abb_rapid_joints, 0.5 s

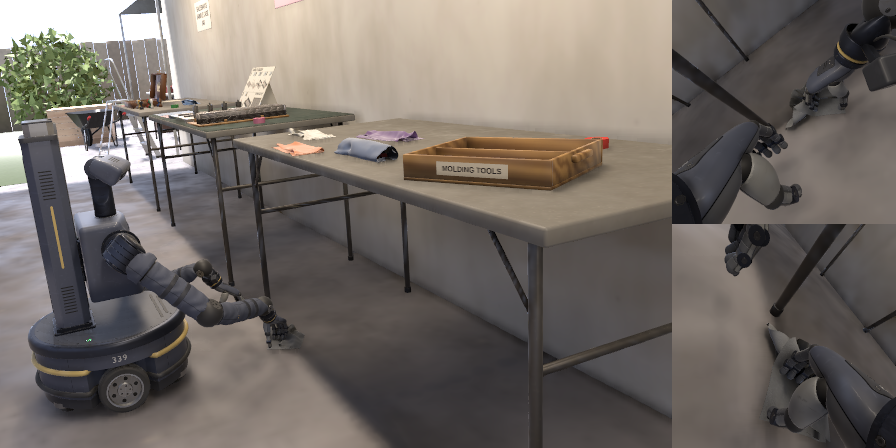R joints 43 16 -64 60 59 -39 -16, 587 -27 19, -2 4 -100, 65 76 1, 51, tips 15 14 124, 21 80 126, 4 80 125, -12 80 122, -28 82 109. L joints 14 22 -36 112 9 -82 43, 473 105 118, -9 -9 -99, -100 0 9, 56, tips 15 -12 124, 21 -83 126, 4 -83 126, -13 -83 121, -27 -84 110. Torso joints 31. Base. Camera -109 -2321 1086, 39 89 -25, 90 -42 -8
T_ROB_R: MoveAbsJ [42.8,16.1,-63.7,60.4,58.9,-39.4,-16.4], vmax, fine, tool0;
T_ROB_R: g_MoveTo 50.6;
T_ROB_R: Set_thumb [14.8,14.0,124.4];
T_ROB_R: Set_index [21.0,79.5,125.7];
T_ROB_R: Set_middle [4.2,79.7,125.2];
T_ROB_R: Set_ring [-12.4,80.0,121.8];
T_ROB_R: Set_little [-27.8,81.8,109.4];
T_ROB_L: MoveAbsJ [14.1,21.7,-36.2,112.4,8.9,-82.4,43.4], vmax, fine, tool0;
T_ROB_L: g_MoveTo 55.9;
T_ROB_L: Set_thumb [15.0,-11.7,124.3];
T_ROB_L: Set_index [20.7,-82.6,125.6];
T_ROB_L: Set_middle [4.2,-82.6,125.5];
T_ROB_L: Set_ring [-12.7,-83.1,121.3];
T_ROB_L: Set_little [-27.5,-84.4,109.5];
Set_torso [31.0];
Set_base [0.0,0.0,0.0];

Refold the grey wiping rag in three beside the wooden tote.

T_ROB_R: MoveAbsJ [42.6,15.5,-63.7,58.9,59.5,-38.7,-17.6], vmax, fine, tool0;
T_ROB_R: g_MoveTo 50.5;
T_ROB_R: Set_thumb [14.9,14.1,124.6];
T_ROB_R: Set_index [21.0,79.4,125.7];
T_ROB_R: Set_middle [4.1,79.3,125.2];
T_ROB_R: Set_ring [-12.4,80.7,121.8];
T_ROB_R: Set_little [-27.7,82.0,109.4];
T_ROB_L: g_MoveTo 56.0;
T_ROB_L: Set_thumb [15.2,-11.4,124.3];
T_ROB_L: Set_index [20.7,-82.5,125.6];
T_ROB_L: Set_middle [4.2,-81.9,125.5];
T_ROB_L: Set_ring [-12.7,-83.0,121.3];
